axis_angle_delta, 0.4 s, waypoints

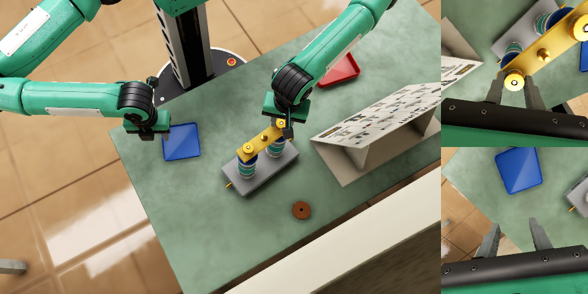R 429 -337 241, -1 0 -100, 52 85 0, 47. L 583 -22 250, 0 0 -100, -71 -70 0, 31. Base. Camera 875 -342 1155, -33 15 -93, 51 86 -5

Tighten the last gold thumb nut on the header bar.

right position: 0.0 0.0 0.0
left position: 0.0 -0.1 0.0; rotation: 0.69 0.72 -0.01 0.1; gripper: 4.8
base: 0.0 0.0 0.0
